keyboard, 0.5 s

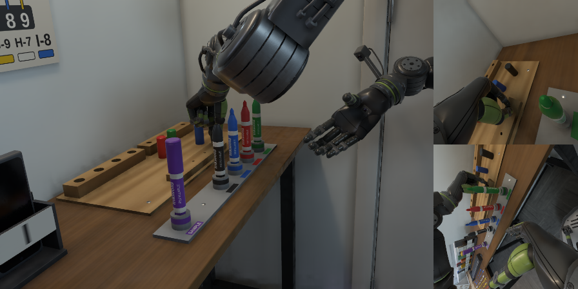R 199 204 744, -67 -8 -74, -49 79 37, 96, tips 15 -12 123, 21 106 124, 4 106 125, -13 107 122, -28 104 102. L -22 267 889, 0 100 0, 44 0 -90, 0, tips 15 -38 125, 16 -56 126, 7 -44 65, -9 -41 58, -21 -40 52. Camera 1045, -2 30 95, 100 6 0

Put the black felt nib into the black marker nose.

R> r1 L> r21 s1 thumb 0 1 1 index 0 -2 1 middle 0 0 2 ring -1 -1 2 little 0 0 1
